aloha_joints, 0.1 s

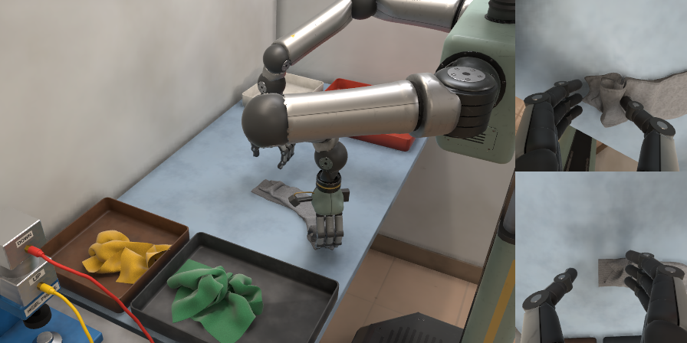R joints 95 1 -119 71 -64 14 -19, 581 -4 82, 0 0 -100, -100 0 0, 73, tips 0 -46 145, 23 44 146, 0 44 146, -23 44 147. L joints 90 39 -125 131 -62 -22 -58, 328 184 32, 0 0 -100, 58 -82 0, 57, tips 0 38 145, 23 -36 147, 0 -37 147, -23 -36 147. Torso joints 774. Base. Camera -18 1182 933, 39 -73 -56, -88 -48 0
[1.573, 0.677, -2.176, 2.281, -1.090, -0.380, -1.019, 0.45, 0.000, 0.038, 0.145, 0.023, -0.036, 0.147, 0.000, -0.037, 0.147, -0.023, -0.036, 0.147, 1.663, 0.025, -2.086, 1.233, -1.109, 0.243, -0.329, 0.58, 0.000, -0.046, 0.145, 0.023, 0.044, 0.146, 0.000, 0.044, 0.146, -0.023, 0.044, 0.147, 0.774, 0.000, 0.000, 0.000]

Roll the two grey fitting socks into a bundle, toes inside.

[1.551, 0.676, -2.183, 2.261, -1.075, -0.397, -1.038, 0.46, 0.000, 0.039, 0.145, 0.023, -0.037, 0.147, 0.000, -0.037, 0.147, -0.023, -0.037, 0.147, 1.663, 0.025, -2.086, 1.233, -1.109, 0.243, -0.329, 0.58, 0.000, -0.046, 0.146, 0.023, 0.044, 0.146, 0.000, 0.044, 0.146, -0.023, 0.044, 0.147, 0.774, 0.000, 0.000, 0.000]
